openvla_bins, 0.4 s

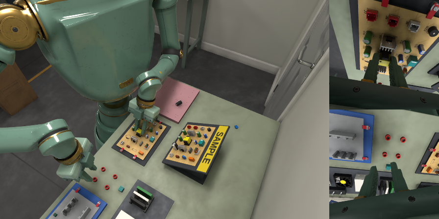R -229 197 684, 16 63 76, 15 -78 61, 26. L -97 81 883, -20 83 52, 86 40 -31, 20. Base. Camera 1585, 1 -62 -79

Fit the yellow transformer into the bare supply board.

128 128 128 128 128 128 61 128 129 129 128 128 128 35 128 128 128
